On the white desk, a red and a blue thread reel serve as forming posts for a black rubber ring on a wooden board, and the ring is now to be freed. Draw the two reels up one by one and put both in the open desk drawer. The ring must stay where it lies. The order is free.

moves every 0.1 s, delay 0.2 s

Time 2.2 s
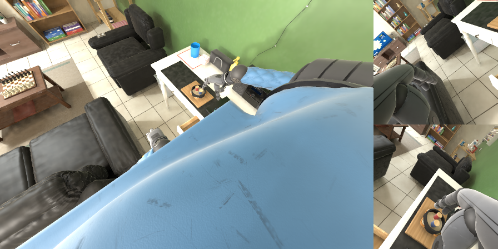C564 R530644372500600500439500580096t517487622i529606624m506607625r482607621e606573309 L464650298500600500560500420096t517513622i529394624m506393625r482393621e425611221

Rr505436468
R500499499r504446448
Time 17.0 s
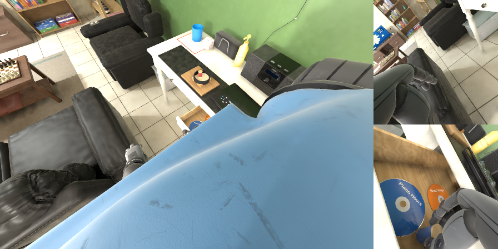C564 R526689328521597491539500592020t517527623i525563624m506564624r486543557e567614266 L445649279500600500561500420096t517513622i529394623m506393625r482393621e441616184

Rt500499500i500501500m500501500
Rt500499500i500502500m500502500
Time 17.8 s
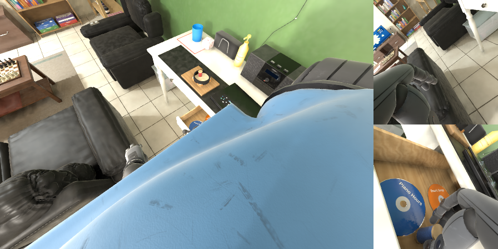C564 R526689328521597491539500592035t517520624i526571625m506572624r487542558e567614266 L445649279500600500561500420096t517513622i529394623m506393625r482393621e441616184

Rt500499500r500499505
Ri500501500r500500503
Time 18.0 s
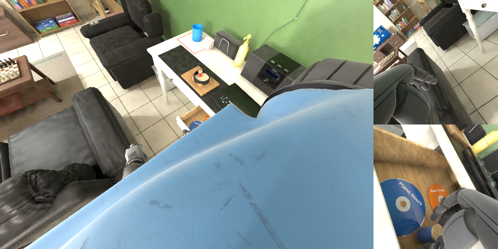C564 R526689328521597491539500592043t517517624i526576625m506577624r487540563e567614266 L445649279500600500561500420096t517513622i529394623m506393625r482393621e441616184

R500496499r500500502
R501487499
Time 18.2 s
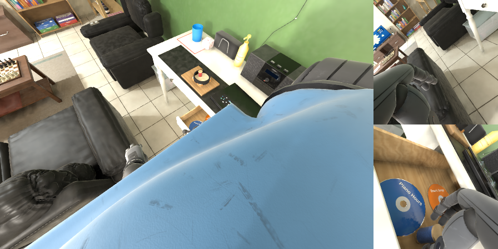C564 R526689328521597491539500592044t517516623i526576625m506577624r487540565e567614266 L445649279500600500561500420096t517513622i529394623m506393625r482393621e441616184

R501476499
R500463499e509497499
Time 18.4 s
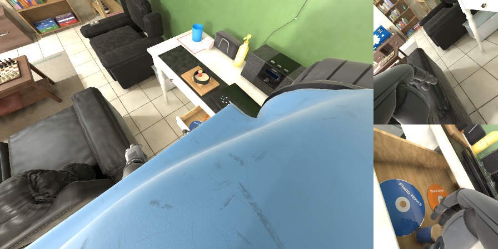C564 R526687328521597491539500592044t517516624i526577625m506577624r487540566e567613266 L445649279500600500561500420096t517513622i529394623m506393625r482393621e441616184

R499454499
R498448501501501501500
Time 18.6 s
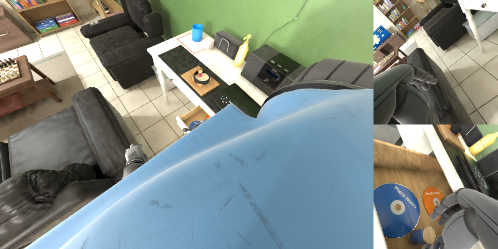C564 R526679328520597491539500592044t517516624i526577625m506577624r487540566e570613265 L445649279500600500561500420096t517513622i529394623m506393625r482393621e441616184

R499445505502502503500e506498503
R499450517502502505500
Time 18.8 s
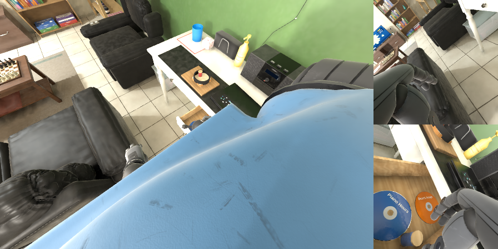C564 R525668328519598492540500592044t517516624i526577625m506577624r487540566e571612265 L445649279500600500561500420096t517513622i529394623m506393625r482393621e441616184

R499458530503503506500
R498471543503503506500
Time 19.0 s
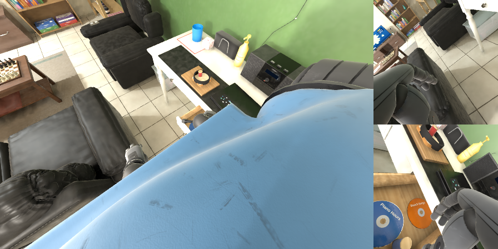C564 R525657332515599493541500591044t517516624i526577625m506577624r487540566e572612267 L445649279500600500561500420096t517513622i529394623m506393625r482393621e441616184

R497482552503502506500
R496488554504503506500e488502536
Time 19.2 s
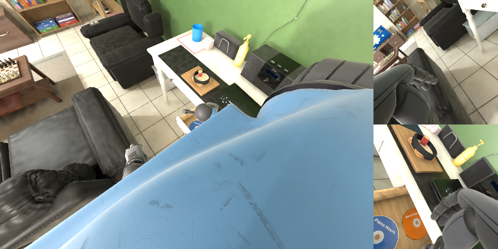C564 R524650341511599495543500590044t517516624i526577625m506577624r487540566e570613272 L445649279500600500561500420096t517513622i529394623m506393625r482393621e441616184

R495491552504503506500
R496492552504503506500
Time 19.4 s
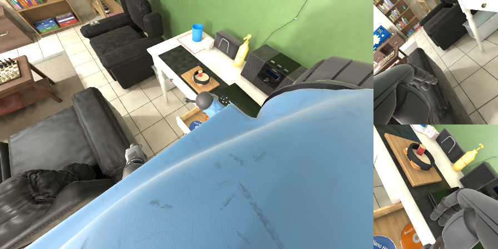C564 R523647356505600498546500589044t517516624i526577625m506577624r487540566e567613280 L445649279500600500561500420096t517513622i529394623m506393625r482393621e441616184

R498492552504503506500
R498492552504502506500
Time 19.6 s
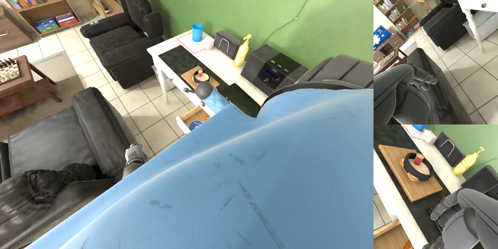C564 R522646365501600500547499588044t517516624i526577625m506577624r487540566e564613287 L445649279500600500561500420096t517513622i529394623m506393625r482393621e441616184

R498491552504502506500
R498490552504503506500e488491533
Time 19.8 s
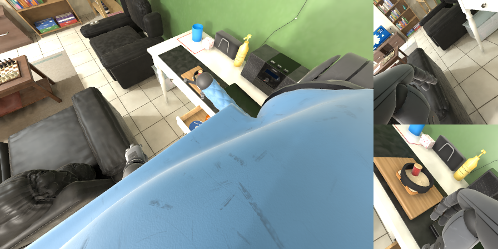C564 R521645377497600502549500587044t517516624i526577625m506577624r487540566e561612294 L445649279500600500561500420096t517513622i529394623m506393625r482393621e441616184

R497490551504503506500
R498493551504502506500
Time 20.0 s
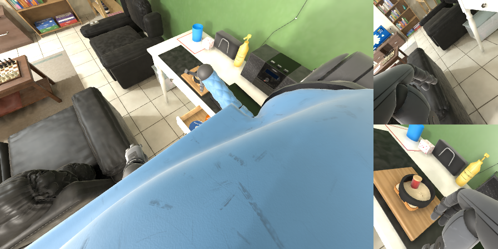C564 R520643392491599505551500586044t517516624i526577625m506577624r487540566e558610302 L445649279500600500561500420096t517513622i529394623m506393625r482393621e441616184

R499495552504502506500
R498498551504502505500
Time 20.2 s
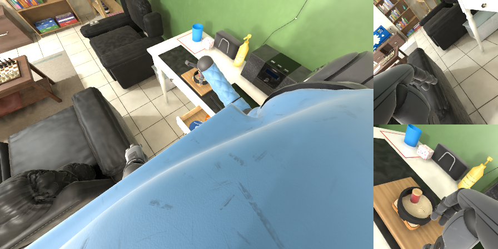C564 R520642403487599508553500585044t517516624i526577625m506577624r487540566e554608309 L445649279500600500561500420096t517513622i529394623m506393625r482393621e441616184

R497500548503502504500
R497501537503501502500
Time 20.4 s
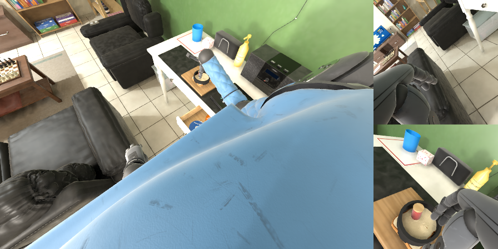C564 R519642412484598509554501584044t517516624i526577625m506577624r487540566e550604317 L445649278500600500561500420096t517513622i529394623m506393625r482393621e441616184

R498501524502501501500
R499500511
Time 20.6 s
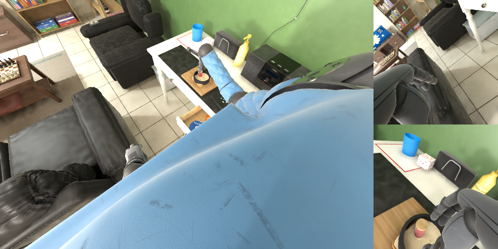C564 R519642421482598511554501584044t517516624i526577625m506577624r487540566e546599323 L445649278500600500561500420096t517513622i529394623m506393625r482393621e441616183

hold
hold
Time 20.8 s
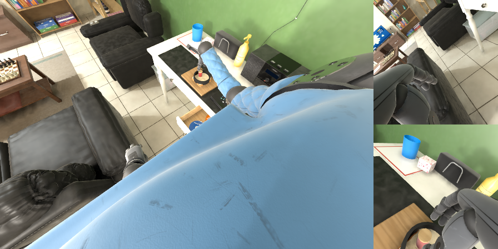C564 R518642425481598511555501584044t517516624i526577625m506577624r487540566e544597325 L445649278500600500561500420096t517513622i529394623m506393625r482393621e441616183

R500499498501500500500
hold
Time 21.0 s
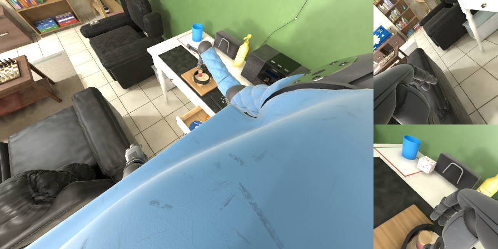C564 R518642425482598512555500584044t517516624i526577625m506577624r487540566e544598325 L445649278500600500561500420096t517513622i529394623m506393625r482393621e441616183

R500500499
R500509500
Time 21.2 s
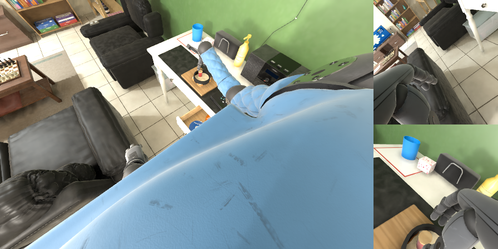C564 R518643425481597512555500584044t517516624i526577625m506577624r487540566e545598325 L445649278500600500561500420096t517513622i529394623m506393625r482393621e441616183

R501518502
R501521501
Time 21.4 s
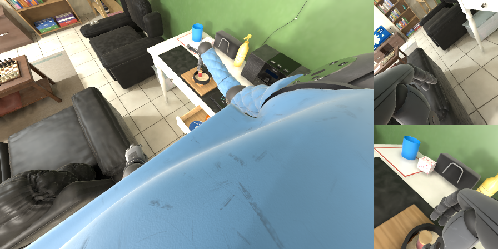C564 R518644425481597512555500584044t517516624i526577625m506577624r487540566e544598325 L445649278500600500561500420096t517513622i529394623m506393625r482393621e441616183

R501519500
R500516499
